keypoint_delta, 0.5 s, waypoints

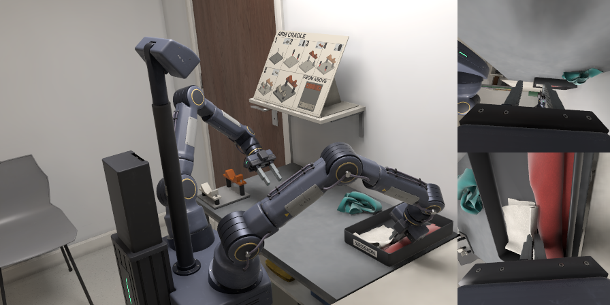R 435 875 1401, -29 83 48, 44 56 -70, 3. L 85 795 1764, 42 59 -69, 85 0 52, 44. Base. Camera 913, -4 35 93, 99 11 0

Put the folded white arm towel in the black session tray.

R503508498491490513502507494 L521506491504498502506497499 B500500500
